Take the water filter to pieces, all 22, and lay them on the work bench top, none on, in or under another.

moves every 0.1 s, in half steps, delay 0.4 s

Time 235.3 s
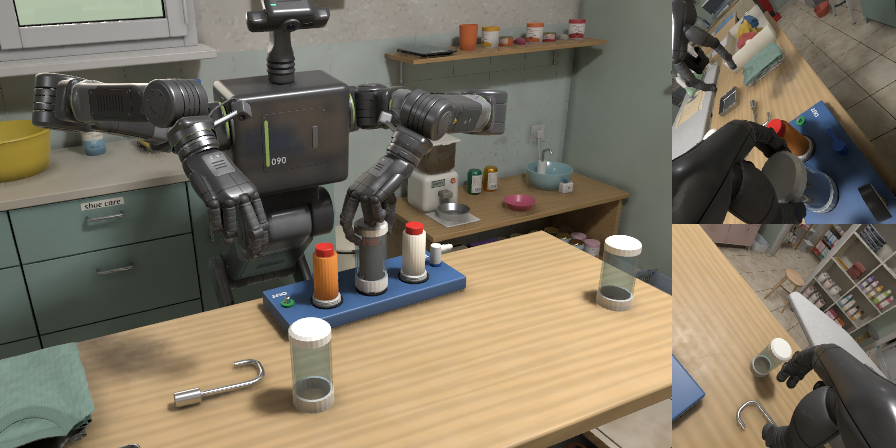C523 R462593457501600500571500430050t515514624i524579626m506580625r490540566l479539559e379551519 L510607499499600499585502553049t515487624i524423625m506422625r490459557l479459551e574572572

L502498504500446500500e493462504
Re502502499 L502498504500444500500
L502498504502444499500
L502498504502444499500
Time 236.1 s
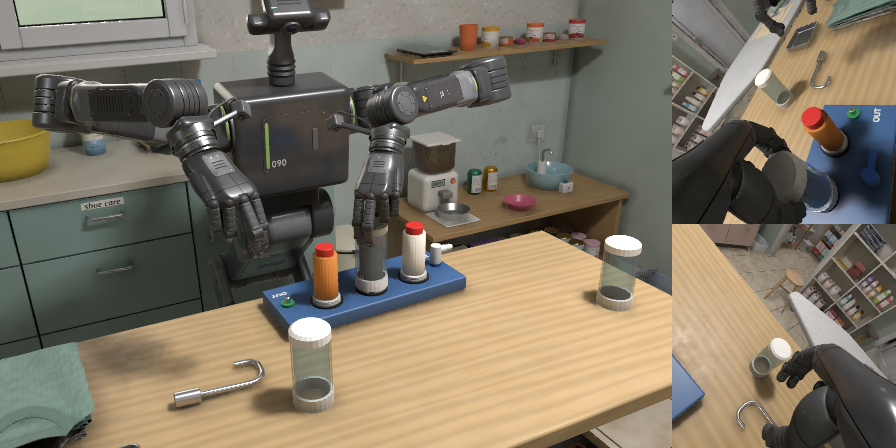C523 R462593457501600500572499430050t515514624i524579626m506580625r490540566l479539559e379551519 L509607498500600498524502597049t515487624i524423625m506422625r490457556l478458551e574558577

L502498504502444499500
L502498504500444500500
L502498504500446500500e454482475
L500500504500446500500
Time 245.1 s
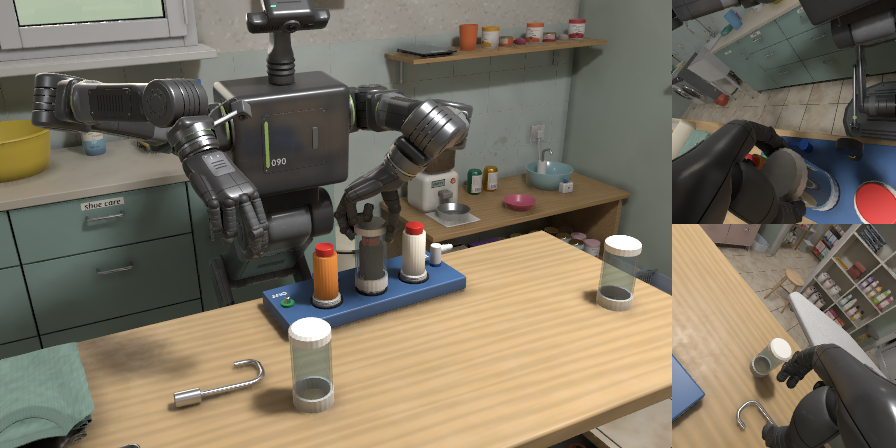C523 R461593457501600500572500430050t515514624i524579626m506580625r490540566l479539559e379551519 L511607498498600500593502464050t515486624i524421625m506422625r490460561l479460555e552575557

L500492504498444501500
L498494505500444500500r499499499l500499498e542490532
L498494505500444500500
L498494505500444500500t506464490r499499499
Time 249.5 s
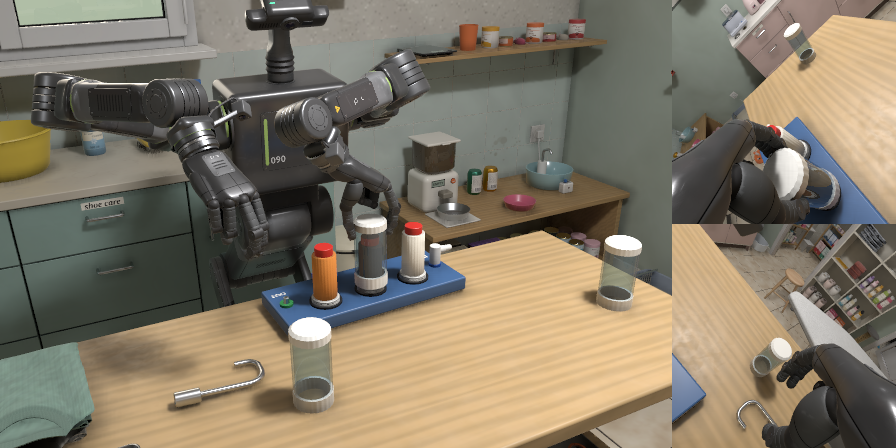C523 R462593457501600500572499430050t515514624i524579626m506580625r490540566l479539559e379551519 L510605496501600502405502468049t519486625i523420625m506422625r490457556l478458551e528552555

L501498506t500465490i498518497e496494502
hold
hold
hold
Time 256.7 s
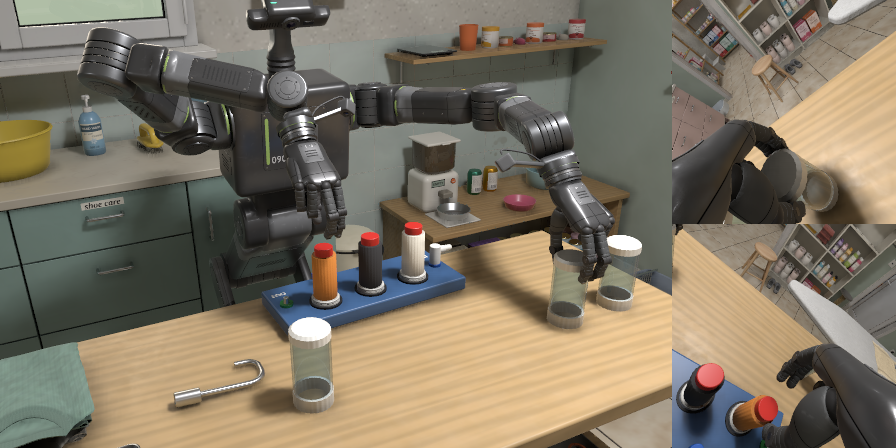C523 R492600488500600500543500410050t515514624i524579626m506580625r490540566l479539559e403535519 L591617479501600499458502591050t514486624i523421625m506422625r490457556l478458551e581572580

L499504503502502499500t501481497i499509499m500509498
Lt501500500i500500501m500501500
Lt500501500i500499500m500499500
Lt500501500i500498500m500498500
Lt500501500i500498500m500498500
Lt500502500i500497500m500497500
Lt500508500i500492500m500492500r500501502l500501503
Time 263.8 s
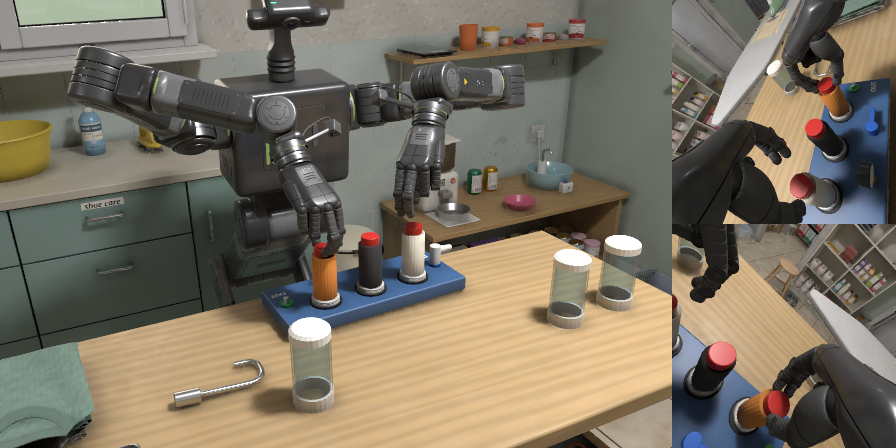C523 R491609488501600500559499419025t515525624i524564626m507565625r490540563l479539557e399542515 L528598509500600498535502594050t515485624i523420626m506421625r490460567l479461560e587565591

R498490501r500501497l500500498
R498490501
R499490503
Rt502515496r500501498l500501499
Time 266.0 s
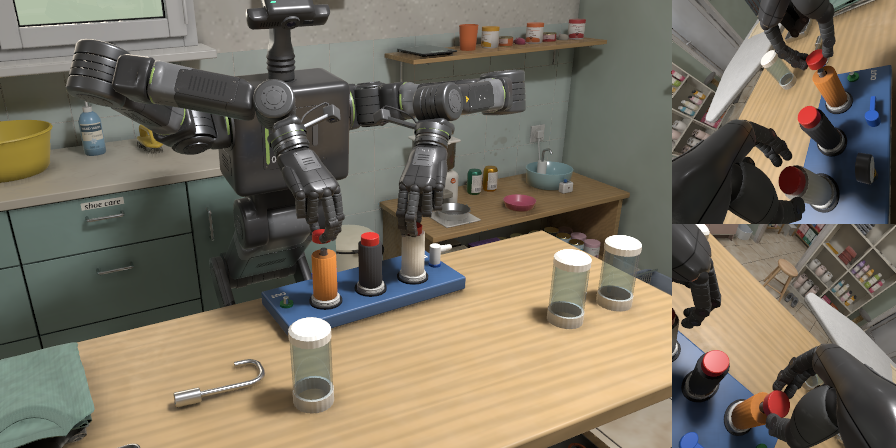C523 R491602487501600500559500419024t515525624i524564626m506565625r490542556l478542551e398539517 L529607508500600498535502594043t515482624i523425626m506425625r490460566l479461560e588567591

Lt500496500i500506500m500505500
Rt500515496r500501500 Lt500496500i500506500m500505500
L501498502t500501500i500501500m500505500
Lt500501500m500505500
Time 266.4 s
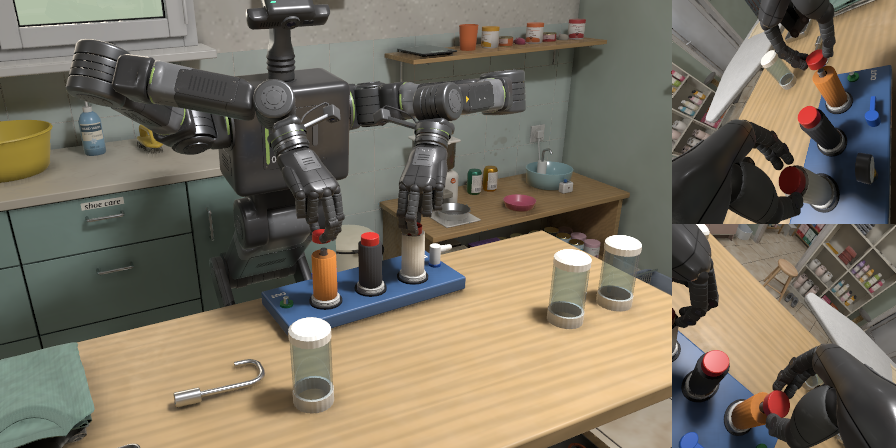C523 R491602487501600500559500419024t515525624i524564626m506565625r490542556l478542551e398539517 L529607508500600498535502594032t515477624i523431626m506429625r490460566l479461560e588567591

Lt500492498i499506498m500502499
Lt501482496i499510498m500504498r500500497l500500498
Lt501484496i499508498m500503498
Lt502484496i499508498m500505498r500500497l500500497
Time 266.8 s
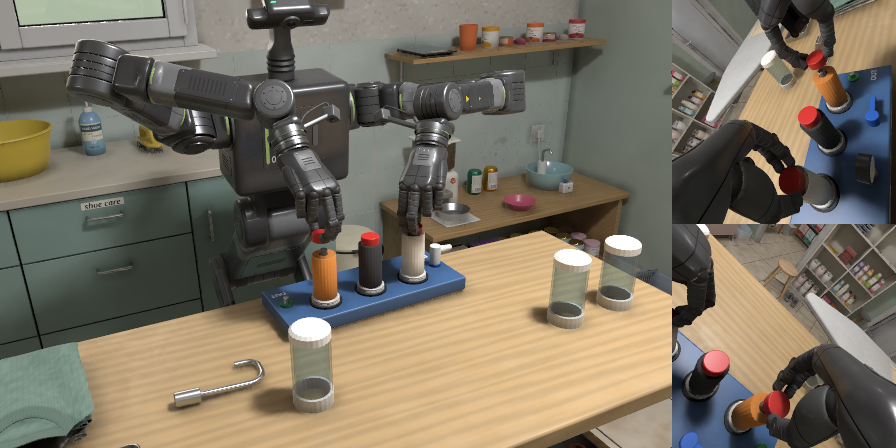C523 R491602487501600500559500419024t515525624i524564626m506565625r490543556l478542551e398539517 L530607508500600498535502594028t515477625i524434626m506434626r490460566l479461560e588567591

Lt502484496i499509497m499506497r500500497
L498496501r500500497l501500498
Lr500500497l501500498
L498492501m500506498r500500497l500500498
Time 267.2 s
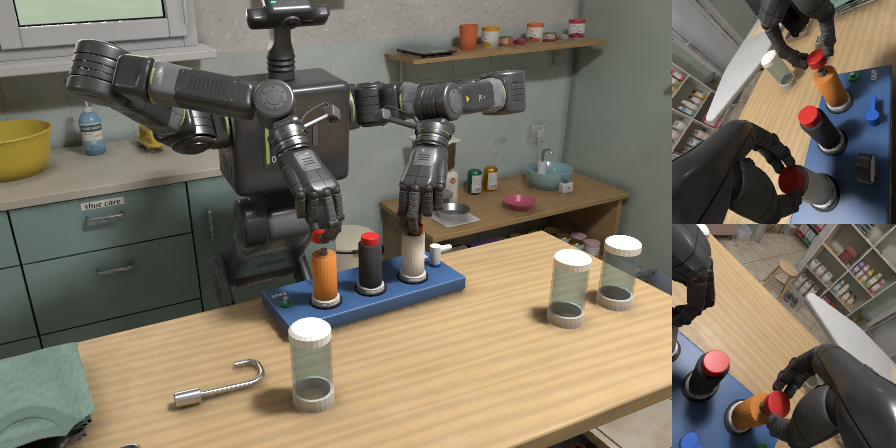C523 R491602487501600500559500419024t514525624i524564626m506565625r490543556l478542551e398539517 L530607508500600498535502594025t515475624i524435626m507434625r490460563l479461558e588567591

L500490500
L500488500r500499497l500500498
L498486501
L499484503
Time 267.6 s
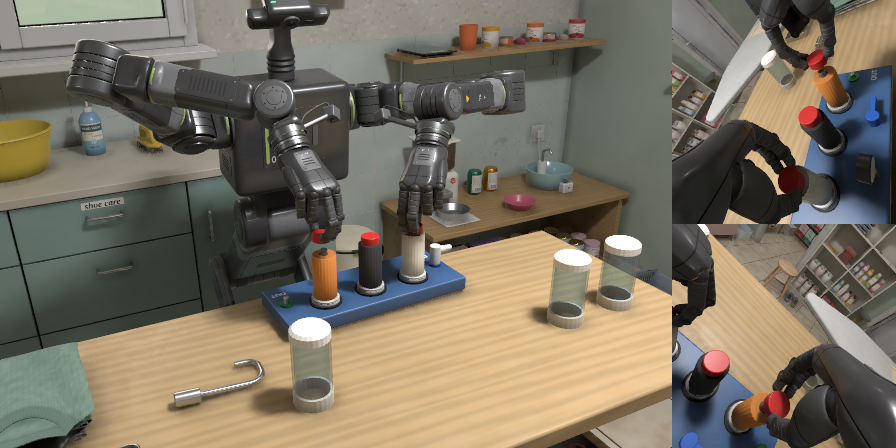C523 R491602487501600500559500419024t514525624i524564626m506565625r490543556l478542551e398539517 L530607508500600498535502594025t515475624i524436626m506435624r490460560l479461555e588567591

L499482503r500499499l500499499
Rt502515497i498490497 L499480503
L498478501
L498482501i498510497r499499499l500499499
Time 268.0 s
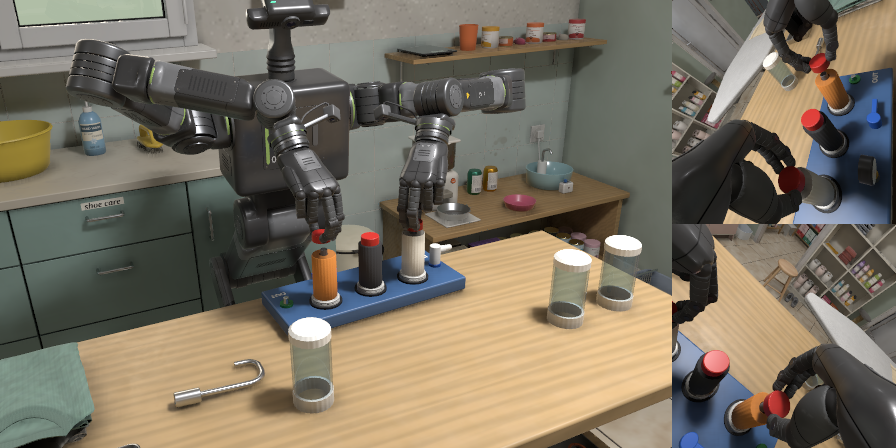C523 R491602487501600500559500419024t514525624i524564626m506565625r490543556l478542551e398539517 L529605507500600498535502594025t515475624i524436626m506435625r490459557l479461553e587567591

L499488503
hold
Rt502516496
hold
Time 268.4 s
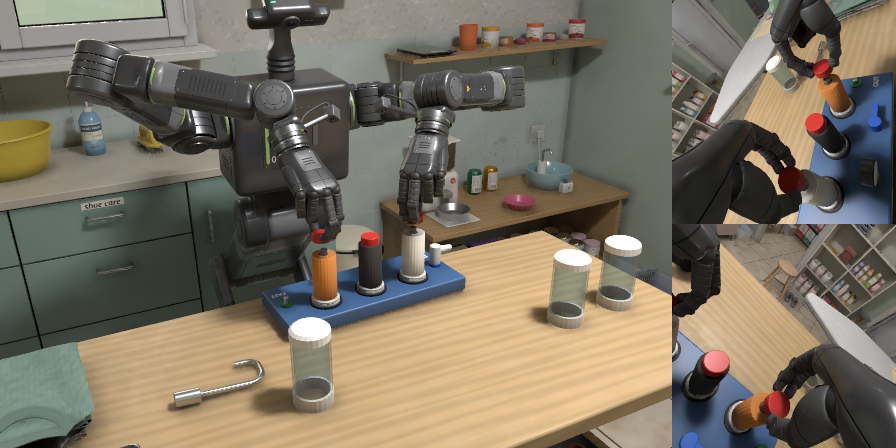C523 R491602487501600500559500419025t515525624i523564626m506565625r490543556l478542551e398539517 L530601508500600498535502594025t515475624i524436626m506435625r490459557l479460552e587565591

R500498500t502518496 L500498500500498500500
R506498490 L507498492500496500500
R513498477t502518495i499489497 L517498482500492500500
R519498460t502518495 L525500471500486500500
R526498447t502519494m500493497 L531502460500484500500
R532498433i498488496 L541500450500480500500
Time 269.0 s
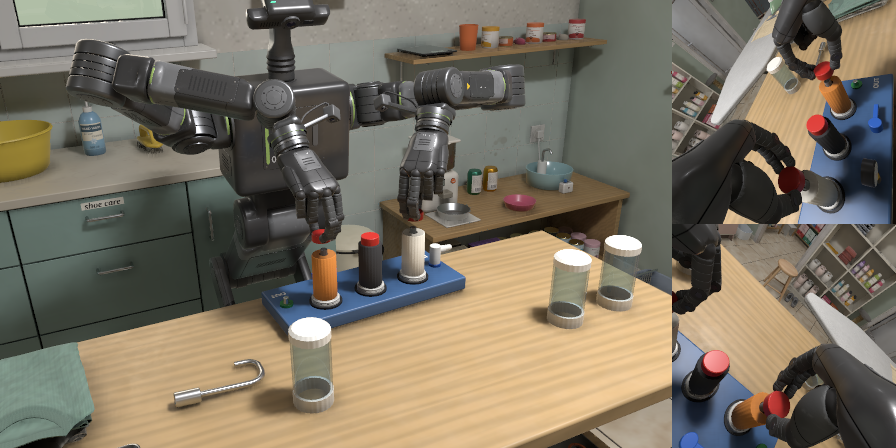C523 R491602487501600500559500419024t515525624i523564626m506565625r490543556l478542551e398539517 L530601508500600498535502594025t515475624i524436626m506435625r490458556l478459551e587565591

R535496422m500492497 L550496441499476498500
R536500415t502519495 L554498436499472498500
R536506416t502521494i498488496m500491497e562526484 L553502435499472498500t502483496r500499500
R536524424t502522494 L553512435500472500500t503481495i498512497m500507498e474500464
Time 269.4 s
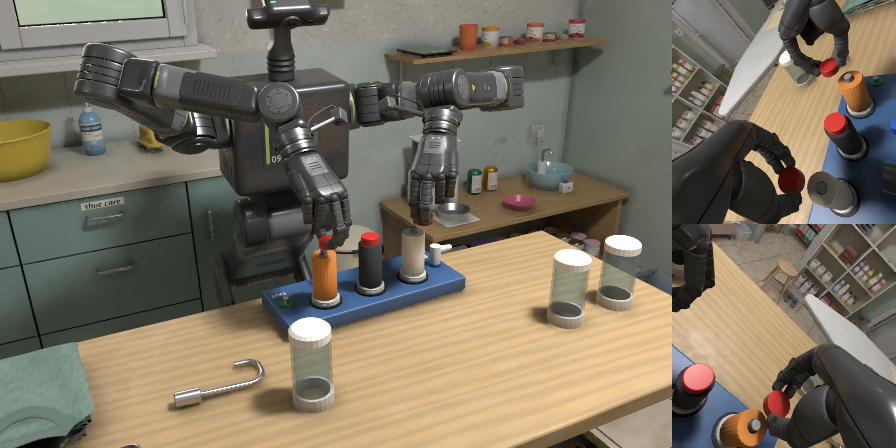C523 R494602480500600500558500419024t515525624i524564626m506565625r490543556l478542551e402541515 L534601502500600498527501596025t515475624i524436626m506435625r490458556l478459551e586565589

R536540428i498487496e566544483 L551520436498474501500t503479494i498513496m500508497
R534556436 L549534439497480499500t503478494e471516463
R530556443 L546546446497484499500
R526574447 L541570455499486498500l500499500
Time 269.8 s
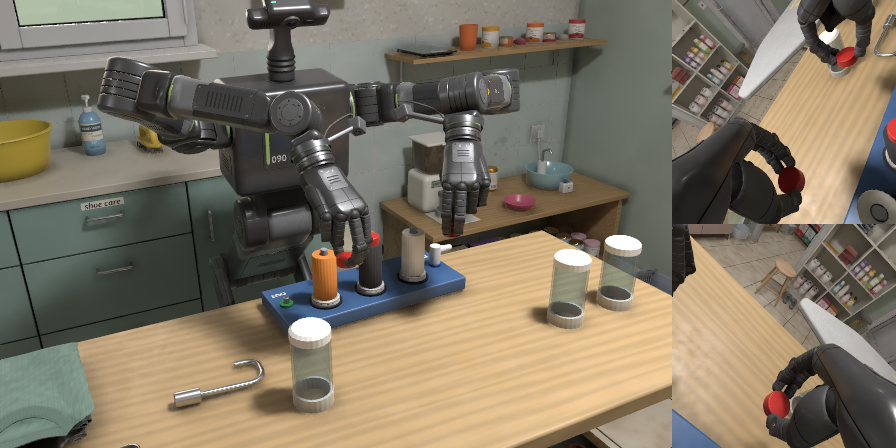C523 R502603463500600501559500419024t515525624i524564626m506565625r490543556l478542551e413546511 L545601489501600499510501600025t515475624i524436626m506435625r490458556l478459551e582566583

R525574445 L539570454499488498500
R522574452 L534568454499488498500
R517572464 L529566457499488498500
R510564481 L523564467497490499500
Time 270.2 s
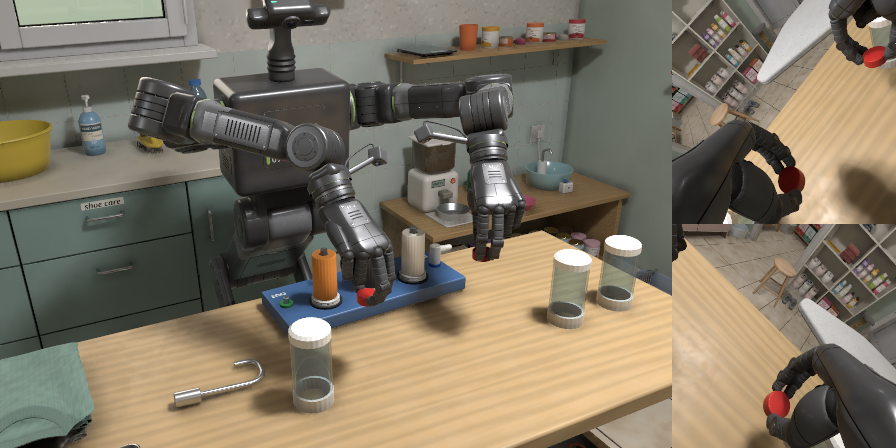C523 R509613449500600501559500419024t515525624i524564626m506565625r490543556l478542551e425555508 L555608476500600499495501600024t515475624i524436626m506435625r490457556l478459551e576568575

R503552494 L518562479
R498536501 L513554491
R497524504 L505546497
R498516505 L501532502
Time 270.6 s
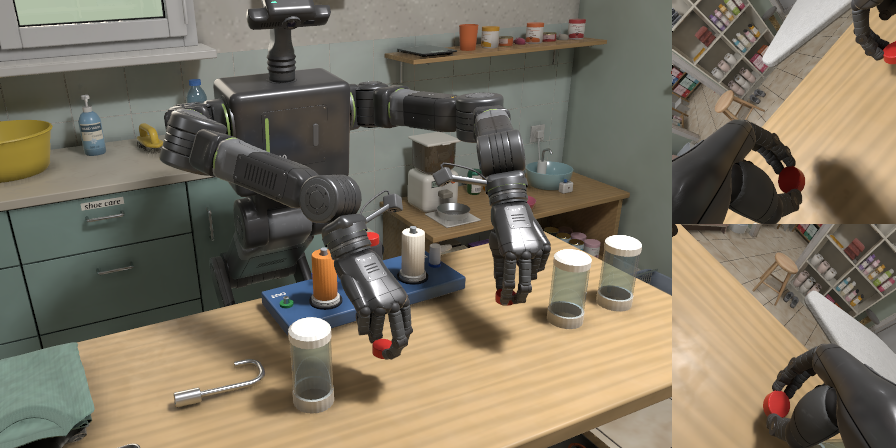C523 R513629439500600501559500419024t515525624i524564626m506565625r490543556l478542551e437569507 L562623466501600499486501599024t515474624i524436626m506435625r490457556l478458551e569576568

R500512504 L499522503
R499508503 L499512503
R499504503 L499510503
L497506504
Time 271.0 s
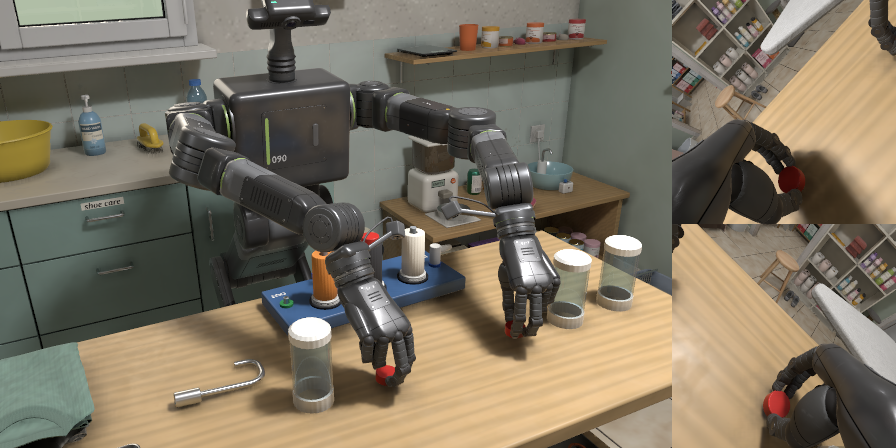C523 R514637438501600500559500419024t515525624i524564626m506565625r490543556l478542551e439574507 L565634463501600499484502599024t515474624i524436626m506435625r490457556l478458551e566583565

L497506504
Le494498494
hold
L499504503
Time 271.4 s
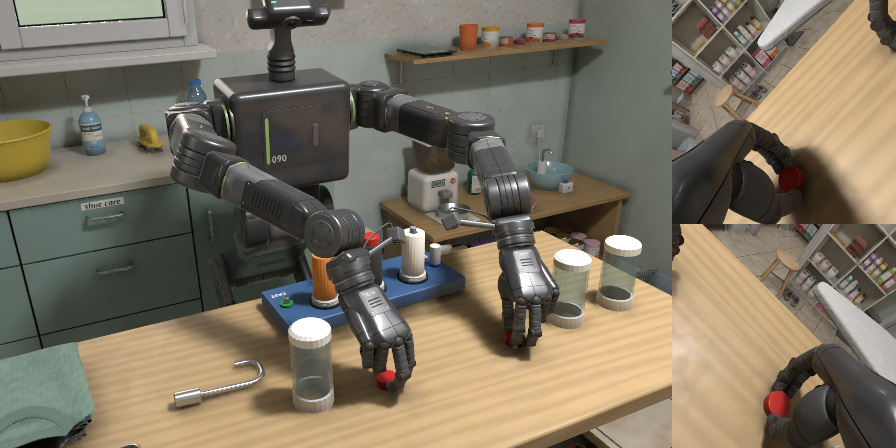C523 R514639438501600500559499419024t515525624i524563626m506565625r490543556l478542551e439575507 L565638463501600498484502599024t515474624i524436626m506435625r490457556l478458551e565585565

Rt504522494
hold
Rt502511497i499493498m500495498 Lt501489497i499507498m500504499
R499502503t499500500i500499500m500500501 Lt500499500i500500501m500501500
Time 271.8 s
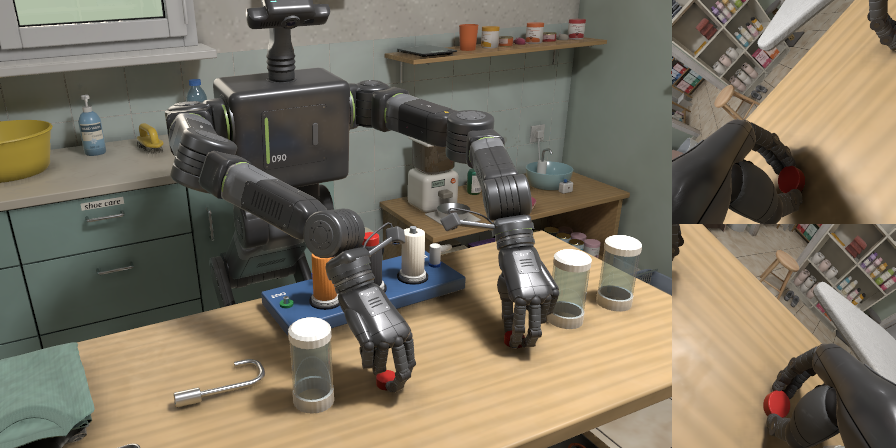C523 R514639438501600500559499419024t515525624i524563626m506565625r490543556l478542551e439576507 L565638463501600498484502599024t515475624i524436626m506435624r490457556l478458551e565584565

Rt499499500i500501500m500501500 Lt500501500i500499500m500499500
Rt499499500i500502500m500502500 Lt500501500i500498500m500498500
Rt500499500i500503500m500503500 Lt500501500i500498499m500497500
Rt500498500i500503500m500503500 Lt500502500i500497500m500497500
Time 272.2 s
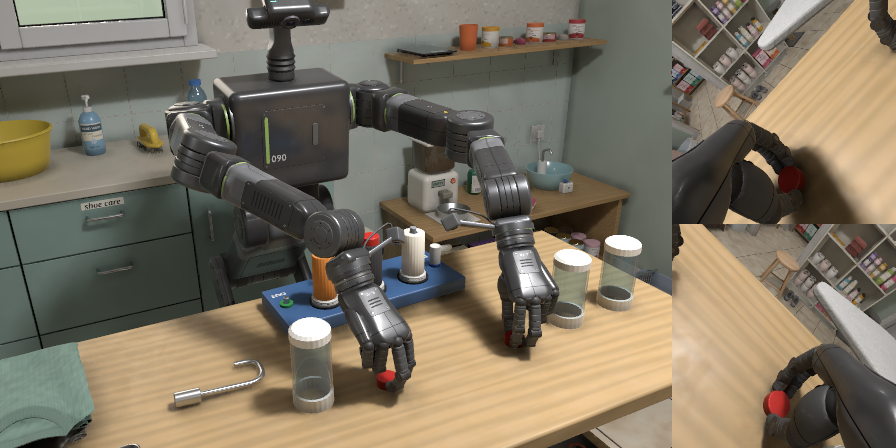C523 R514639438501600500558499419024t515525624i524564626m506565625r490543556l478542551e439576507 L565638463501600498484502599025t515475624i524436626m506435625r490457556l478458551e565584565

Rt500492500i499511500m500509500r500499504l500499503 Lt500508500i500488500m500492500r500501502l501502502
Ri500513499m500510500 Lt500511499i500486499m500491500r500502506l500501503
Rt500495500i499511499r500498507l501498506 Lt500511500i499486499r500501505l501502505
Rt500499500i500504500l500499503 Lt500508500i499490499r500501503l500501503
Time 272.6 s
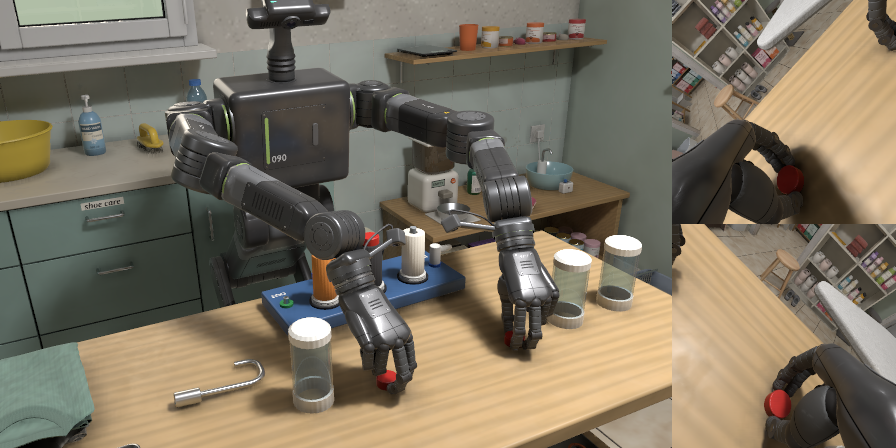C523 R514640438501600500559500419029t515522624i524566626m506567625r490543556l478542551e439576507 L565639463501600498484502599029t515477624i524434626m506433625r490457556l478458551e565585565

Ri500499500r500501503l500500503 Li499498500r500500502l500500502
Ri500498500r500500502l500500502 Lt500499500i500502500r500501505l501501504
Rr500500502 Lt500494500i500502501m500501500r500501504
Lt501485499i500505500m500504499r500500501l501501501
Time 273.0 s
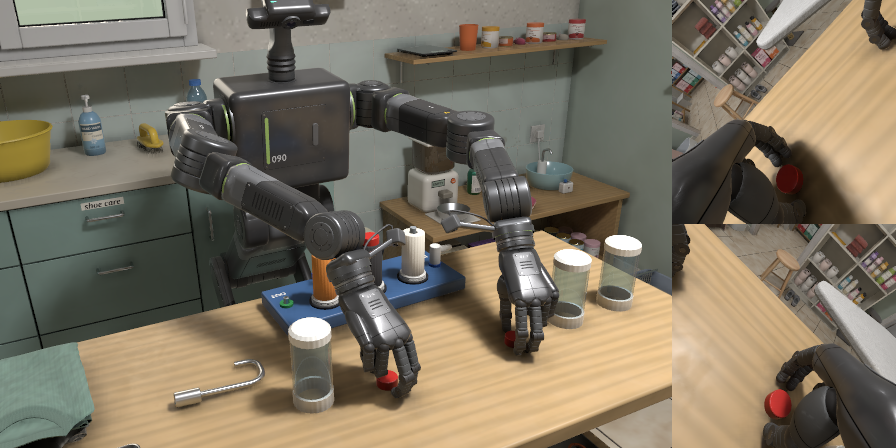C523 R514640438501600500559500419047t514516624i524579625m506577626r490541561l478540555e439576507 L565639463501600498484502599050t515487624i524419625m506424625r490459561l478460555e565585565

Rl500500501 Lt501478497i499508500m500508499r500500497l500500497
Rr500499501 Lt501478496i499510499m500509498l501500497
Lt499507501i501500500m500496501r500500502l500500502
Rl501499501 Lt499515502m500493501r500500502l500500502
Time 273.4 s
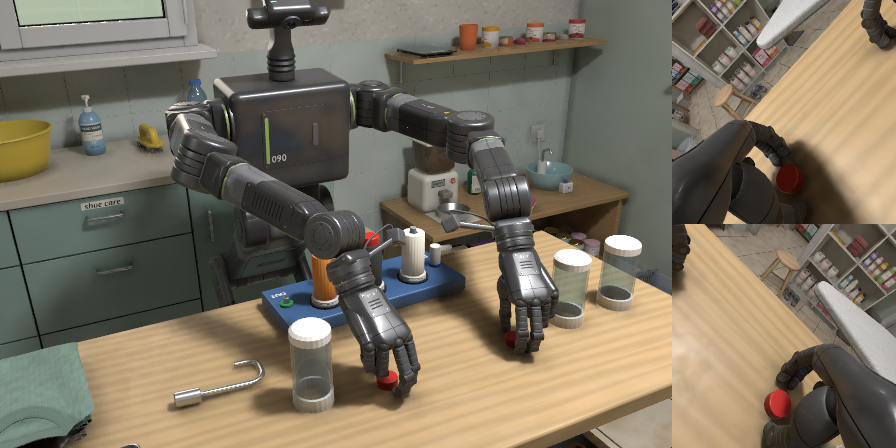C523 R514640438501600500559500419047t514516624i524577625m506578626r490541565l478540558e439576507 L565639463501600498484502599050t515487624i524419625m506424625r490460566l479461559e565584565

Lt499517502i501495501m500492502r500500502l500500503
R497498504 Lm500497501r500500501
Lt500506500
Lt500502500i500501500
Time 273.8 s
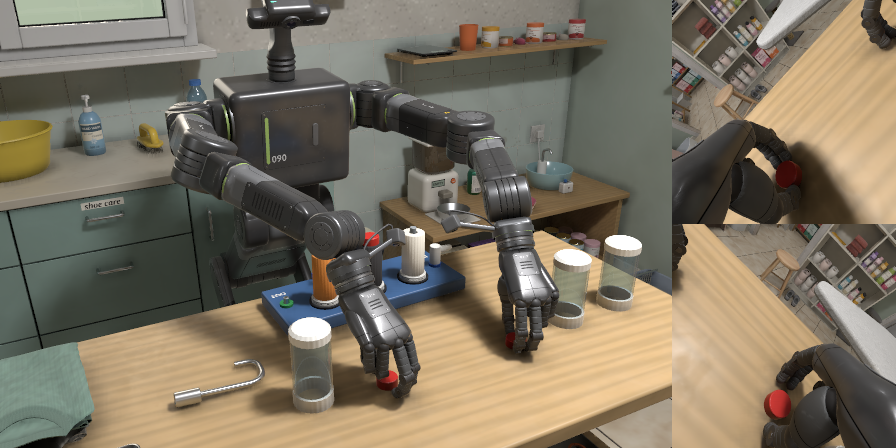C523 R514640438501600500559500419046t514516624i524577625m506578626r490540566l478540559e439576507 L565639463501600498484502599033t516474623i523426625m506427624r490460564l479461558e565585565

Lt500498500
R497496504 Lt500497500
Lt500497500
R497494504 L499496503t500497500m501500500
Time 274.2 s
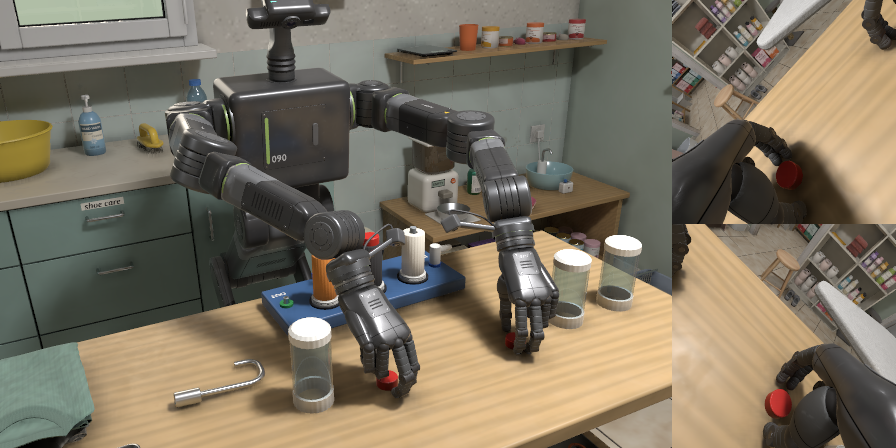C523 R514640438501600500559500419046t514516624i524577625m506578626r490540566l479539560e439576507 L565639463501600498484502599050t515487624i524422626m506422625r490460566l479461560e565584565

R498484501 L499486503
R498470501 L500470504
R497452504 L498450505
R497440506 L496438509m499500500
R492430515 L487430518500504500500
